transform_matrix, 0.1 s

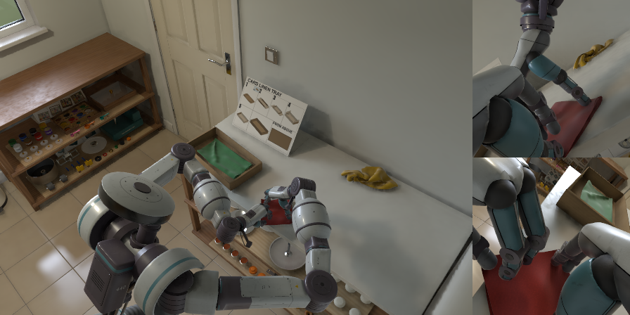R 737 -95 821, 0 0 -100, -3 100 0, 114, tips 22 -9 153, 30 125 155, 6 126 154. L 649 -99 831, 52 2 -85, -85 -3 -52, 10, tips 22 -43 153, 30 -73 155, 6 -73 155. Base. Camera -128 -816 2293, 47 53 -71, 71 -70 -6
right matrix: -1.000 -0.028 0.001 0.737 -0.028 1.000 -0.002 -0.095 -0.001 -0.002 -1.000 0.821; gripper: 0.114; thumb: 0.022 -0.009 0.153; index: 0.030 0.125 0.155; middle: 0.006 0.126 0.154
left matrix: 0.033 -0.853 0.520 0.649 -0.999 -0.028 0.017 -0.099 0.000 -0.521 -0.854 0.831; gripper: 0.010; thumb: 0.022 -0.043 0.153; index: 0.030 -0.073 0.155; middle: 0.006 -0.073 0.155
base: 0.000 0.000 0.000

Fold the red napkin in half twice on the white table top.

right matrix: -1.000 -0.028 -0.001 0.737 -0.028 1.000 -0.009 -0.095 0.001 -0.009 -1.000 0.819; thumb: 0.022 -0.010 0.153; middle: 0.005 0.125 0.155
left matrix: 0.033 -0.830 0.557 0.644 -0.999 -0.028 0.017 -0.100 0.001 -0.557 -0.830 0.827
